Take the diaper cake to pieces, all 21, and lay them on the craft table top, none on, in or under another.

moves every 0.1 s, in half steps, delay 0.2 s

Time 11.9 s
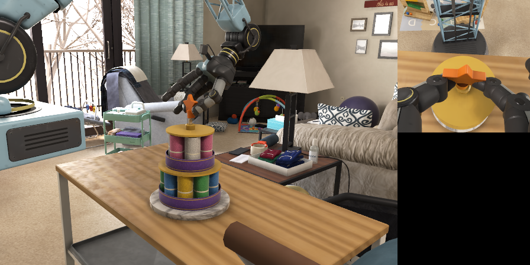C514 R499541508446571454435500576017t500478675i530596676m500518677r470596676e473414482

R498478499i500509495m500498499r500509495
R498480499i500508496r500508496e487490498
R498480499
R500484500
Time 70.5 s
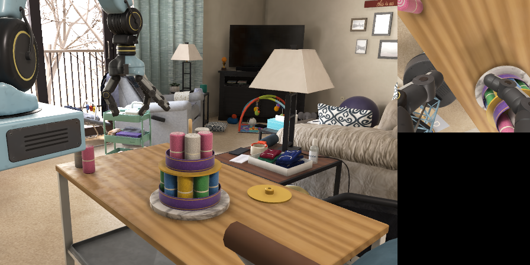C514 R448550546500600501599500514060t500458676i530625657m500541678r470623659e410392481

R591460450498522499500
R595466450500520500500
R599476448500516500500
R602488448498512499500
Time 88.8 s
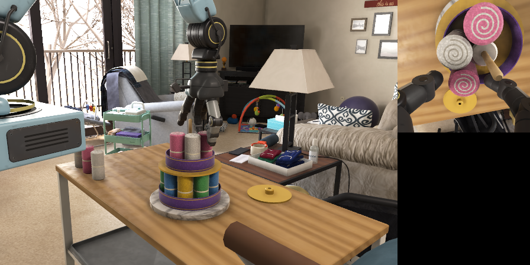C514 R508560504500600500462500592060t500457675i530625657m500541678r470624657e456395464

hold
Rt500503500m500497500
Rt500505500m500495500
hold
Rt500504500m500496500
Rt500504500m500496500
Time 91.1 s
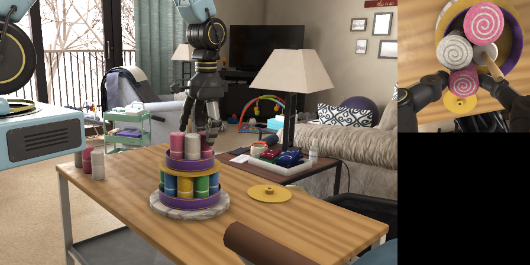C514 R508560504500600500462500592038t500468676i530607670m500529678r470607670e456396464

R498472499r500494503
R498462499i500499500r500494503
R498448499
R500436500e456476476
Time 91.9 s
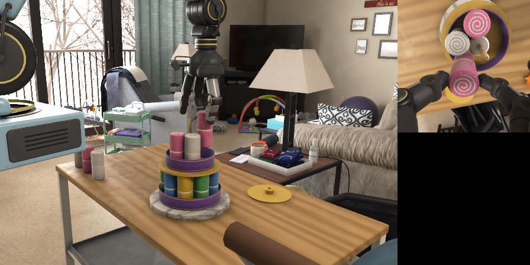C514 R508543504501600500462500592038t500468676i530598675m500529678r470595676e446389457

R491408506500502500500
R475422514499504502500
R448450527499510502500
R424476537499516502500
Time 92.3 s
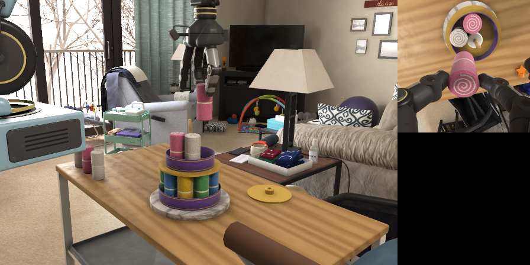C514 R506524504501600501462500593038t500468676i530594676m500529678r470595677e435384448

R407496544500518500500
R406502548500518500500
R410514546499520502500
R413528541499520502500
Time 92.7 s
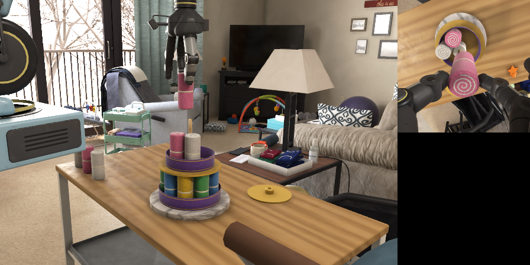C514 R494519510501600500471500596038t500468676i530594676m500529678r470595677e426382445

R413544536502518501500
R413552531502518501500
R418554532502518501500
R421554534502518501500
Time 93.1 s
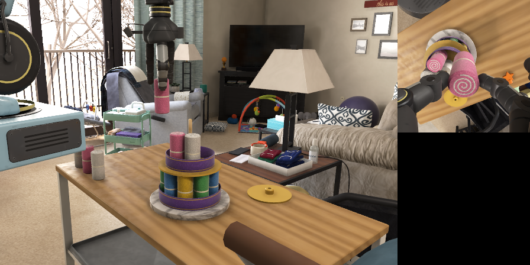C514 R474526519501600500486500599038t500468676i530594676m500529678r470595677e423381446

R421554537502518501500
R417556536502520501500
R417558539502518501500
R419558537500518500500
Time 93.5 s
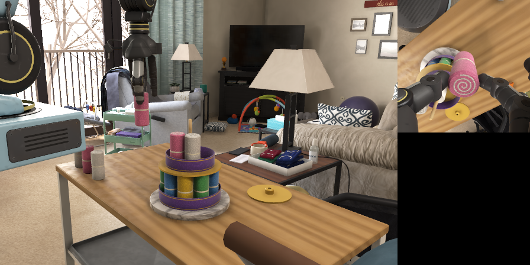C514 R458537526501600500499500600038t500468676i530594676m500529678r470595677e423383453

R419558537500518500500
R417558539502518501500
R421562537502516501500
R432568530502514501500
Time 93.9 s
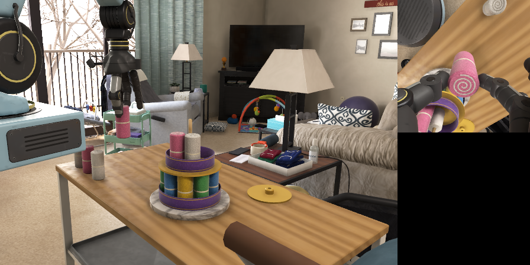C514 R443547533501600499510501599038t500468676i530594676m500529678r470595677e422386466

R453580520502510501500
R475592511502506501500
R492594504
R497588500
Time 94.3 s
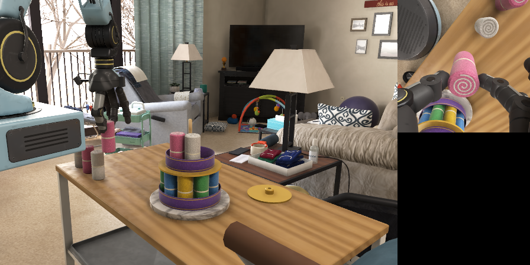C514 R429563539501600499521500598038t500468676i530594676m500529678r470595677e420393481

R501576498
R501566498
R503554500
R500542500
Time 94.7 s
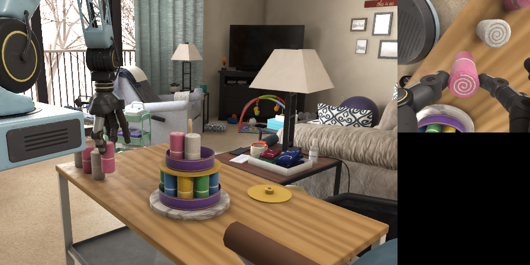C514 R428581540500600499521501598038t500468676i530594676m500529678r470595677e422403497

R501528498
R500518497
R500508497
hold
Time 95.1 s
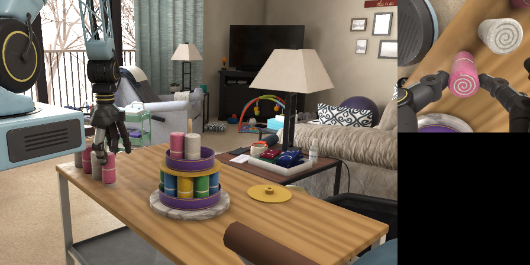C514 R429589540500600500521500598038t500468676i530594676m500529678r470595677e424409505

R500500500
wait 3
R500502500
R500504500
R501506498
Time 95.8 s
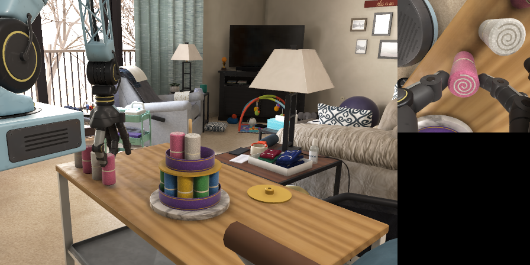C514 R428589540500600500521500598038t500468676i530594676m500529678r470595677e424410506

R501506498
R500506500
R499506502
R500506500
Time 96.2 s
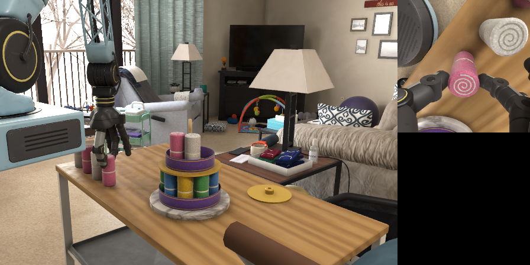C514 R429591539500600500521500598038t500468676i530594676m500529678r470595677e424410506

R501506498
R501498498
R500498500
hold
hold
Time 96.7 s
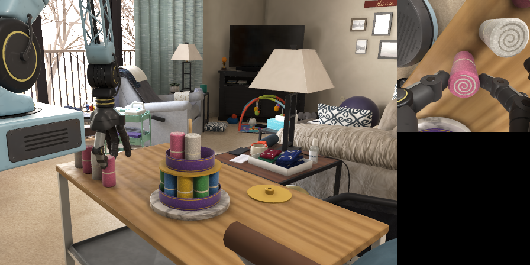C514 R429591540500600500521500598037t500468676i530594676m500529678r470595677e424411507

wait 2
Rt500505499m500493499
Rt500501500m500499500
Rt500499500m500501500
Rt500499500
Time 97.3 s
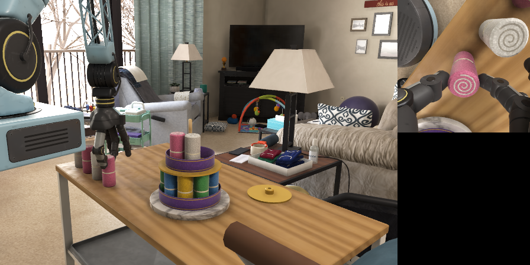C514 R429591540500600500521500598038t500468676i530594676m500529678r470595677e424411507

Rt500499500
Rt500498500m500501500
Rt500495500i500502499m500505500r500502499
Rt500490500i500515492m500510500r500516491
Rt500492500i500520489m500508500r500520488
Ri500517490r500520488
Ri500514490r500514490
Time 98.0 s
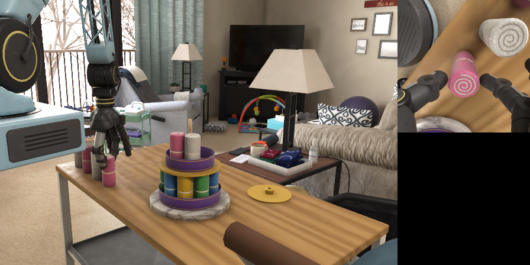C514 R429591540500600500521500598050t500463676i530598675m500536678r470598675e424411507

Ri500512491r500510492
Rr500505495
Ri500506496r500505496
hold
